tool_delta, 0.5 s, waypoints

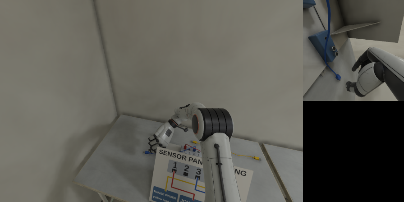R 3 727 506, -66 74 12, -26 -8 -96, 25, tips 21 34 176, 22 99 178, 9 62 106, -14 57 94, -30 55 84. Base. Camera 815, 0 58 81, 100 0 0

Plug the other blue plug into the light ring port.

R506501513499489487500t500500500i500500500m500500500r500500500l500500500 B500500500
